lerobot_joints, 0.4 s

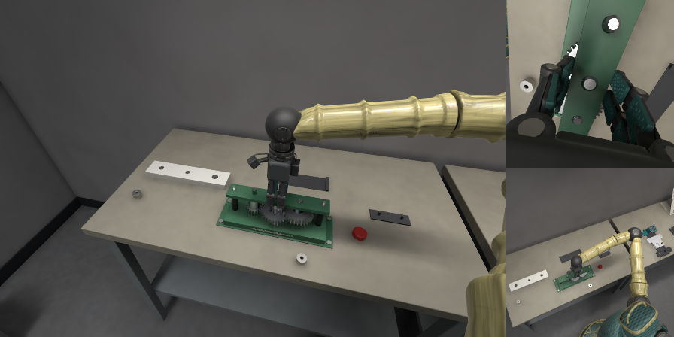R joints 109 56 70 125 96 81 4, 599 -216 124, 1 0 -100, 88 -47 1, 50. Torso joints 639. Base. Head -14 40. Camera 132 -21 647, 74 -19 -65, -25 -97 0
{"j1.pos": 109.1, "j2.pos": 56.4, "j3.pos": 69.9, "j4.pos": 125.1, "j5.pos": 95.9, "j6.pos": 80.7, "j7.pos": 4.5, "grip.pos": 44, "t1.pos": 638.9, "forward.pos": 0.0, "left.pos": 0.0, "turn_left.pos": 0.0, "pan.pos": -14.5, "tilt.pos": 40.3}

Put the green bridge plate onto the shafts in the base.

{"j1.pos": 109.0, "j2.pos": 56.2, "j3.pos": 69.6, "j4.pos": 125.2, "j5.pos": 95.6, "j6.pos": 80.8, "j7.pos": 4.7, "grip.pos": 59, "t1.pos": 638.7, "forward.pos": 0.3, "left.pos": 0.0, "turn_left.pos": 0.0, "pan.pos": -14.4, "tilt.pos": 40.3}
